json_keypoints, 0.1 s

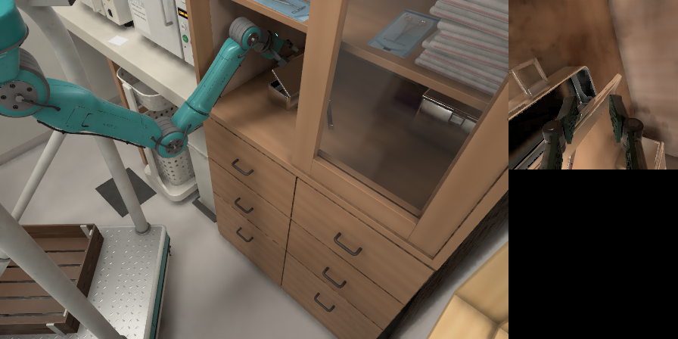R 956 446 150, 65 49 -58, 58 18 79, 36. Camera 807 -660 817, 2 66 -75, 100 -2 0
{"arm": {"points": [878.3, 387.0, 220.2, 939.6, 441.1, 128.0, 972.1, 450.9, 172.4]}}

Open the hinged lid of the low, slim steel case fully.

{"arm": {"points": [886.1, 370.2, 235.3, 952.7, 427.0, 148.7, 984.3, 432.1, 194.3]}}
